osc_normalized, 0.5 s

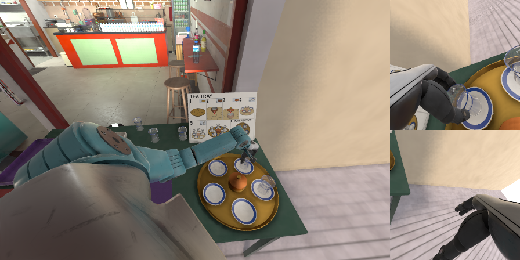R 383 -277 211, 0 0 -100, 100 0 0, 96, tips 15 -12 123, 21 106 124, 4 106 125. L 561 252 88, 0 0 -100, -100 3 0, 46, tips 14 -14 124, 21 -76 125, 4 -74 125. Base. Head 52 42. Camera 85 66 673, 46 59 -67, 79 -62 0

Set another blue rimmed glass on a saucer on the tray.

[0.000, 0.000, 0.000, 0.000, 0.000, 0.000, -1.00, 0.000, 0.000, 0.000, 0.000, 0.000, 0.000, 0.000, 0.000, 0.000, 0.000, 0.000, 0.000, 0.000, 0.000, 0.000, -0.15, -0.002, 0.054, 0.001, 0.001, -0.055, -0.001, -0.001, -0.060, 0.002, 0.000, 0.000, 0.000, 0.000, 0.000]
